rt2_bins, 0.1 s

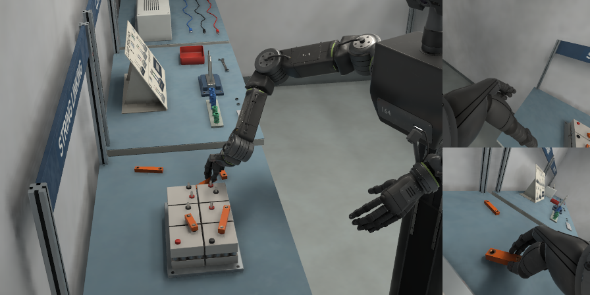R 471 -462 48, 30 -11 -95, -21 -98 5, 13, tips 11 26 104, 20 50 105, 5 54 106, -8 34 48, -18 35 43. L 507 252 396, 31 -71 -64, -89 -44 6, 81, tips 13 10 103, 18 -89 104, 3 -89 105, -11 -90 102, -24 -88 86. Base. Camera 1248 937 1112, -44 -74 -51, -86 52 -2

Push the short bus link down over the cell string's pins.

0 129 129 140 126 126 135 255 128 130 128 127 126 127 128 128 128 128 128 127 128 128 128 128 128 128 128 128 128 0 128 128 128 128 128 128 128 128 128 128 128 128 128 128 128 128 128 128
